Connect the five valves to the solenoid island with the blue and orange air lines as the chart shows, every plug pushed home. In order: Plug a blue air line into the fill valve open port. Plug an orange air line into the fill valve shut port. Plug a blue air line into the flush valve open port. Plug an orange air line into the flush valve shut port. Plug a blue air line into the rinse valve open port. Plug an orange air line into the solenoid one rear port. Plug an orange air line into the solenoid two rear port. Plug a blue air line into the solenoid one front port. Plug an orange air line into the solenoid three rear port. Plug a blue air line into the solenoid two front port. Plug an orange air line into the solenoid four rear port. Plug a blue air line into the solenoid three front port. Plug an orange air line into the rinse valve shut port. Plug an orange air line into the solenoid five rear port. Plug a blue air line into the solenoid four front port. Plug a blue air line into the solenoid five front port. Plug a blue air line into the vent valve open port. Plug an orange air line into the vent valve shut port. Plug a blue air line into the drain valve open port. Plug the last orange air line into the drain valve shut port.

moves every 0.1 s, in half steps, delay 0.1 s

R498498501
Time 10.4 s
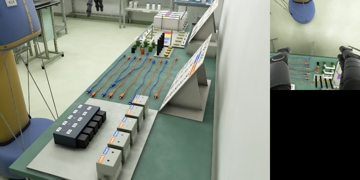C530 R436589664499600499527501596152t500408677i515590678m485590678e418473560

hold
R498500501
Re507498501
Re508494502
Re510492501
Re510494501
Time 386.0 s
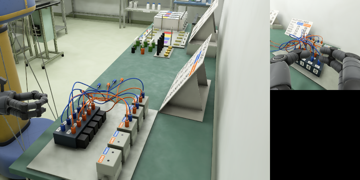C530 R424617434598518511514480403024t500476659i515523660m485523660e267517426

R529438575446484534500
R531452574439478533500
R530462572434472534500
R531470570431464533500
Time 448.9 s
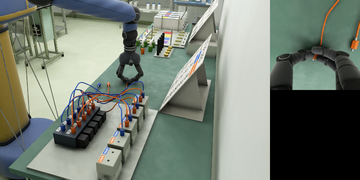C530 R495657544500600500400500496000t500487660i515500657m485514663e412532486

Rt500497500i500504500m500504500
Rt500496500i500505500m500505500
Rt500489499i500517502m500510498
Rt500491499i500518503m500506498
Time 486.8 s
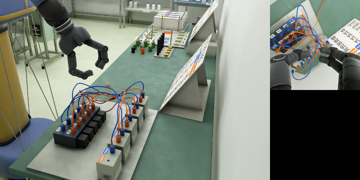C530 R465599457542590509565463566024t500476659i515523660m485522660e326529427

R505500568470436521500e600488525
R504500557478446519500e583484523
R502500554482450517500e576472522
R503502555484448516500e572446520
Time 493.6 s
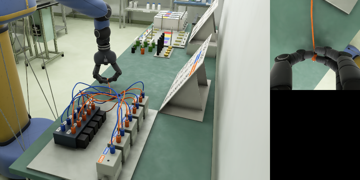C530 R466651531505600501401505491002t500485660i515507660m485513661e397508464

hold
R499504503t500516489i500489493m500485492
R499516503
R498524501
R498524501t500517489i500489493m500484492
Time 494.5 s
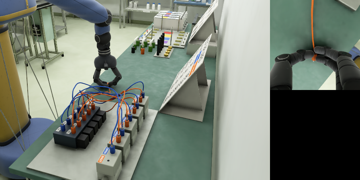C530 R466657531505600501401505491001t500486660i515506659m485513661e398512465

Rt500496498i500511500m500504498
Rt500492499i500513500m500508499
R499498503t500491500i500513501m500509500
Rt500494501i500508501m500506501
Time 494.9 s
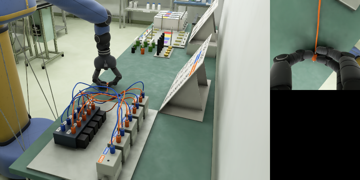C530 R466657531505600501401505491014t500481658i515517659m485518659e398512465

Rt500498501i500503501m500502501
hold
Rt500501500i500499500
hold
R498498505
hold
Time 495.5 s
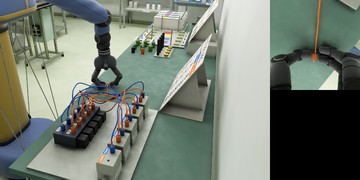C530 R466657531505600501401505491021t500477659i515521660m485521660e398512465

hold
R498496501
hold
hold
R499498503500506500500
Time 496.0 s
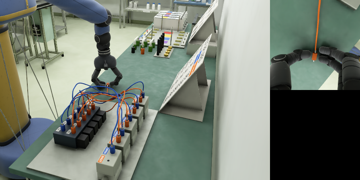C530 R466657531505600501401505491021t500478659i515521660m485521660e398512465

R499498503500512500500t500504500i500496500m500495500
Rt500505500i500495500
R499496503500504500500i500495500m500494500
Rt500503500i500495500m500494500
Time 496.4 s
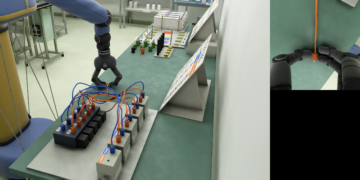C530 R466657531505600500400505496014t500481659i515518660m485517660e397513465

Rt500503500i500495500m500494500
Rt500503500i500495500m500494500
Rt500499500i500495500m500500499
Ri500495500
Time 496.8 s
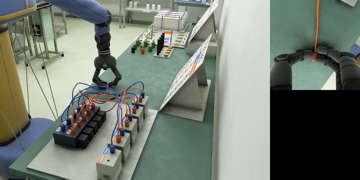C530 R466657531505600501400505497006t500483659i515512660m485512661e397513465

Rt500503498i500498499m500496498
Rt500504498
hold
R498492501t500504498i500499499m500495499
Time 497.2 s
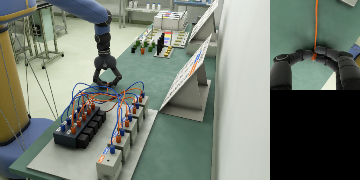C530 R466657531505600501400505497005t500483659i515510660m485512660e397513465

R498486501t500505498i500498499m500495498
R499476503
R497470504t500506497i500497498m500494497
R499474503
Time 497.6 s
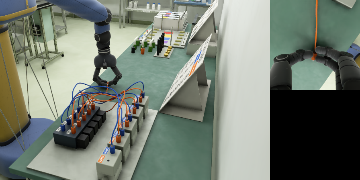C530 R466654531505600501400505497005t500484659i515510660m485512661e397511464

R498482501t500507496i500496498m500493497
R498488501
Rt500508495i500495497m500492496
R499496503
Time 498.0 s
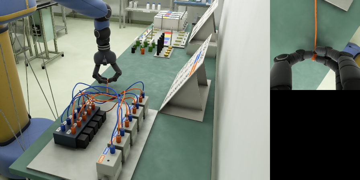C530 R466651531505600500400505497004t500484659i515509660m485512661e396509464

hold
Rt500510495i500494497m500491496
hold
R498492501t500511494i500493496m500490495
R497474495500502496500
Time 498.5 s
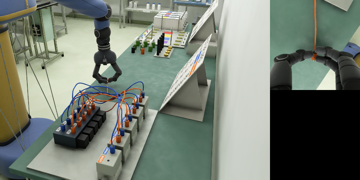C530 R466651531505600500400505497004t500484659i515509660m485512661e396509464

R498452488502506487500t500512493i500492495m500489494
R497432481506520481500
R497418477509538479500e435470444
R500406470515554478500t500513492i500491495m500487493e420470437
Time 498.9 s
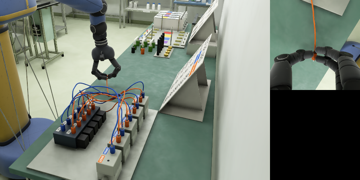C530 R466640528515599502401515508004t500484659i515509660m485512661e385503454

R500404466520566478500e409480433
R497410461526574477500e399496432
R497420456531576477500t500515491i500490494m500486493e397506436
R496432450535578481500e395514441
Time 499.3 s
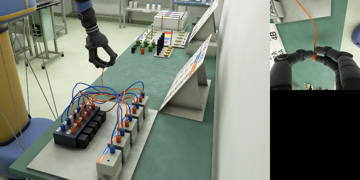C530 R466621520534594505422525557003t500484659i515509660m485512661e365501440

R495440446541580482500e388520445
R494450444545580482500t500516490i500489493m500485492e388526449
R494456442548580483500e391530455
R493462440553578485500t500517489i500488493m500484491e389526460
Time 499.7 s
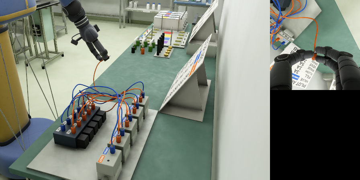C530 R466609508549587507471508595003t500485660i515509660m485512661e343505430

R493466440556576486500
R493470440559574486500
R494472439561572487500t500518488i500487492m500483490
R493474438564570488500
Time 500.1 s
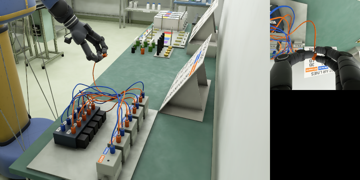C530 R465602494563578509527468591003t500485660i515509660m485512661e321510425

R493478438567568489500t500519487i500486491m500482490
R493480438570564487500e412516493
R495480437573562488500e417510493
R495480432574558489500e423510496
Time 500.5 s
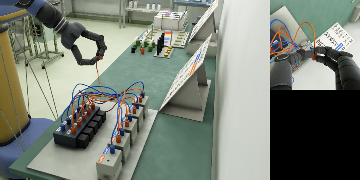C530 R464597480574567511558430541003t500485660i515509660m485512661e303513423

R497482431576556488500e434510500
R498486428577552487500
R499490428579548487500
R499490423579544487500
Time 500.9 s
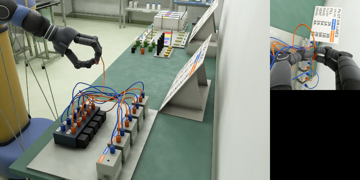C530 R464594465583554513555421472003t500485660i515509660m485512661e290515423

R500494420579540487500
R503496414580536484500
R505500409577530483500
R506506403573524483500
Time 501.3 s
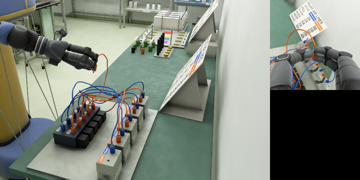C530 R465593446592537514532450419003t500485660i515508660m485512661e285517424

R510510397568520483500e525520500
R514516392558514482500
R519518392544510481500
R514520417526506486500
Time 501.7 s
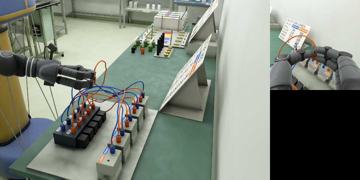C530 R468595423597519515517491402003t500485660i515508660m485512661e290522424

R511516444509502491500e534542504
R512512459501502493500e522550506
R510512460499502494500t500518488i500488492e520552507
R509512459501502493500t500515491i500490494m500485493e523550508
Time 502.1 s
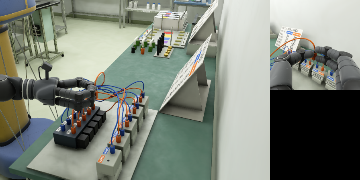C530 R470599410598511515515498401003t500485660i515508660m485512661e294530425

R516516446501500493500m500486493e534558511
R521526429501500493500e544576517
R524536419501502493500e554588523
R528546414501502493500t500516489i500489493m500484491e566604533
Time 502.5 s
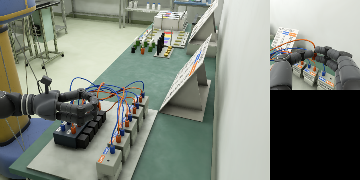C530 R474604396599506516516497401003t500485660i515508660m485512662e302544428

R533554418501502493500t500518488i500488492m500483490e580614543
R528564444t500520487i500486491m500482489e578606547
R524562473e565584544
R515546494499504498500e549562535
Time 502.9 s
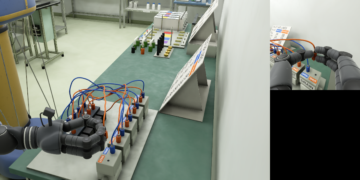C530 R480617381599502516516498401002t500485660i515508660m485512661e316563436

R507528501e537542526
R501512502e523528517
R500506504e517520514
R499502503e516518512
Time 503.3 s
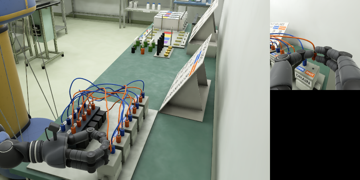C530 R482623380599501515515497401002t500485660i515508660m485512662e318568438

R501500502e517516511
Re516512509
hold
hold
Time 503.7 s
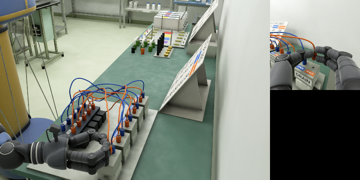C530 R482625380599502515515497401002t500485660i515508660m485512662e318570439

hold
hold
hold
R488504502495500498500
R480516502489500497500e506524515
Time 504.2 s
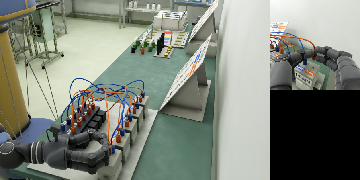C530 R482625380599501515515496401002t500485660i515508660m485512662e318570439

R486518503490500499500e511528517
R496514505e520526516
R502506504
R505504504
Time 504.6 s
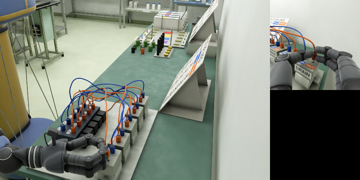C530 R480629380599501515515491401002t500485660i515508660m485512662e318574441

R506500503
R505502504
R502502504
R497500504
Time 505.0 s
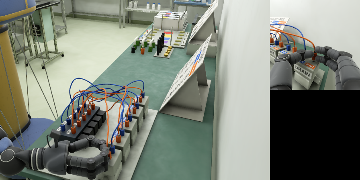C530 R482630380599501515515491401002t500485660i515508660m485512661e320574442

R495504503
R495506503
hold
hold
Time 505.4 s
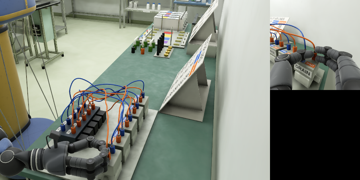C530 R481631380599501515515491401002t500485660i515508660m485512661e320575442

R496508502
R496514502
R494518501
R493520499
R493520499
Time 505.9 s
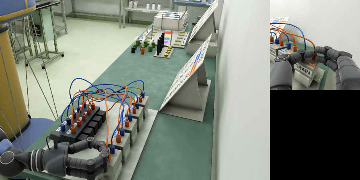C530 R481632380599501515515491401002t500485660i515508660m485512662e322576443

R491512500
R494506501
R495500503
R496498502
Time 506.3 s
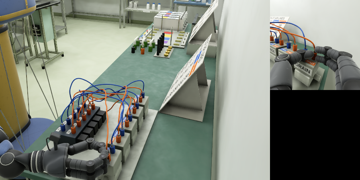C530 R481632380599501515515491401002t500485660i515508661m485512662e321576443

R497496504
hold
R496494502
hold
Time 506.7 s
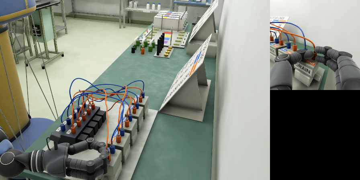C530 R481632380599502514515491401002t500485660i515508661m485512662e320575442

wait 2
Rm500482490
R497494504t500514490i500492493m500488492
Rt500502496i500503497m500499496
Rt500493500i500511499m500508498
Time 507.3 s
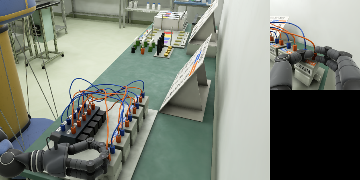C530 R481632380599502514515491401003t500485659i515509660m485512661e320575442

Rt500492500i500512500m500509499
Rt500492500i500510501m500509500
Rt500497500i500504501
R499496503t500500499m500501500
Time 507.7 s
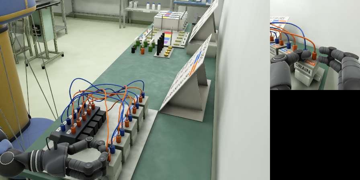C530 R481632380599501514515491401022t500477659i515521660m485522660e320575442

R499494503m500499500
R500482504495500498500t500501500
R500472504489500497500
R500476504491500496500
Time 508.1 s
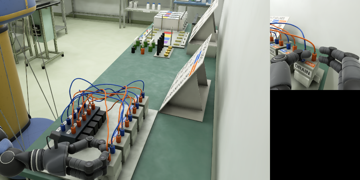C530 R481630380599501514514488402020t500478659i515521660m485521660e319574442

hold
hold
hold
hold
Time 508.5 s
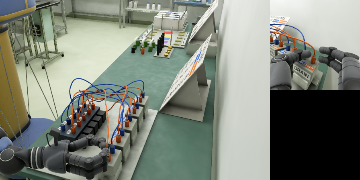C530 R482629380599500515514486402020t500478659i515521660m485521660e319574442

Rt500505500i500495500m500496501
hold
Ri500495500m500495500
Rt500503500i500495500m500494500
Rt500503500i500495500m500495500
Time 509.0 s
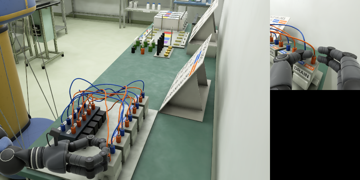C530 R481629380599500515514486402011t500483659i515516660m485516660e319574442

Rt500503500i500495500m500495500
Rt500504500i500495500m500494500
Rt500504500i500495500m500499500
Rt500502499i500495500m500500499
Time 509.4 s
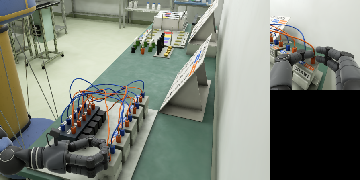C530 R481629380599500515514486402002t500486659i515510660m485512661e319574442

Rt500499499i500495500
Rt500503498i500498499m500496498
Rt500504498i500499498m500495498
hold
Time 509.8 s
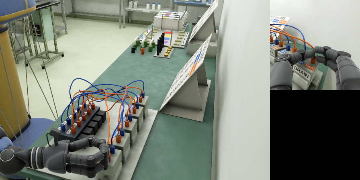C530 R482629380599500515514486402000t500487659i515505660m485512660e319574442

hold
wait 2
R499496503
R499498503
R497502504
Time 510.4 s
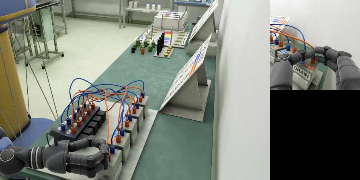C530 R482629380599500515514486402000t500488659i515506659m485512660e319574442

R497506504
R497510504
R497512504t500503498i500499500
R497512504t500504498m500495498
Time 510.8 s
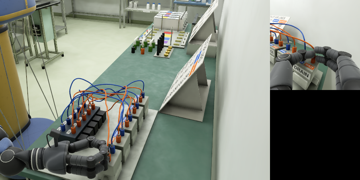C530 R481630380599500515514486402000t500488659i515505659m485512660e321575442

R497514504t500504497i500498499
hold
Rt500506497i500498499m500493497
R497510504
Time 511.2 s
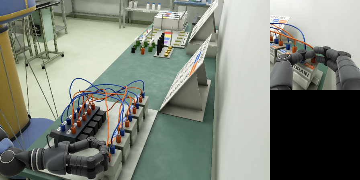C530 R481630380599500515514486402000t500488659i515504658m485512660e321576443

R497504504
R499500503t500507496i500497499m500492497
R499498503
R497498504t500508495i500496498m500491496
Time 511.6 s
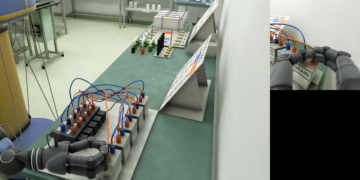C530 R482630380599500514514486402000t500488659i515504659m485512661e320575442

hold
Rt500509494i500496497m500490495
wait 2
R497496504t500508495i500497498m500491496
R497494504t500500498i500506500m500499498
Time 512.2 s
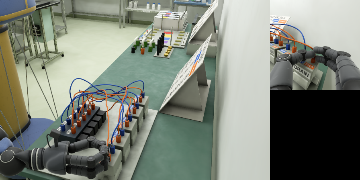C530 R481630380599500514514486402000t500488659i515504659m485512661e320575442

R498494505t500490501i500515501m500508499
Rt500488500i500518502m500510500
R497494506t500488500m500511500
R497492506t500495499m500506500
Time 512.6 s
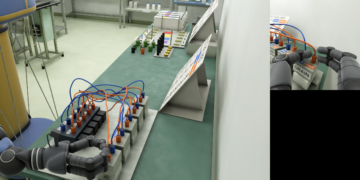C530 R482630381599500515514486402020t500477659i515520660m485521660e319575442

R494494506m500502500
R489494504
R478490501
R467484498
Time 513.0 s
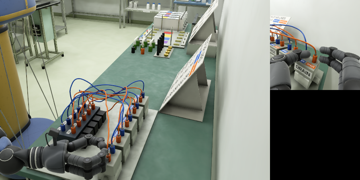C530 R479629381599500514514486402024t500476658i515522660m485523660e316574441

R450476495
R435466494t500496501i500504500m500503500
R435442494t500488501i500512500m500512500
R445416496t500486507i500520512m500520513e442450472
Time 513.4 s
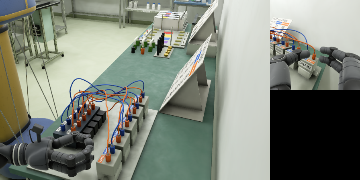C530 R467622379599500514514486402033t500471659i515526661m485527660e302569437

R464400497t500483516i500515515m500515515
R482402501t500487515i500508511
R494412501i500505506m500505506
R496426502t500497503i500504503
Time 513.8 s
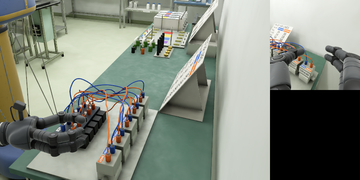C530 R463603378599500514514486402067t500453676i515543675m485543675e291556432

R496444502
R495458503
R496476505
hold
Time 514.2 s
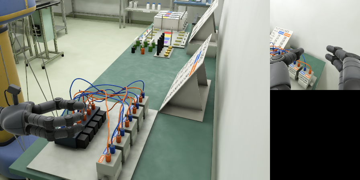C530 R462594378599500514514486402071t500453676i515546677m485546677e288551430

hold
hold
hold
hold
